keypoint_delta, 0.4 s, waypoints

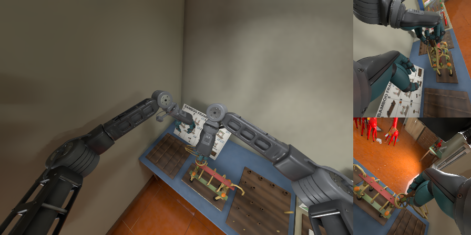R 127 540 225, 0 100 4, -44 3 -90, 11, tips 15 31 125, 24 56 126, 6 57 126, -10 42 58. L 40 524 357, 0 100 0, -99 0 10, 34, tips 15 -22 124, 24 -72 126, 7 -72 125, -10 -40 66. Base. Camera 926, 0 76 65, 100 0 0

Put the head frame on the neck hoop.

R500510500496501490505500510t501509497i499495498m500496498r500500500 L500500500t500500500i500500500m500499500r500500500 B500500500
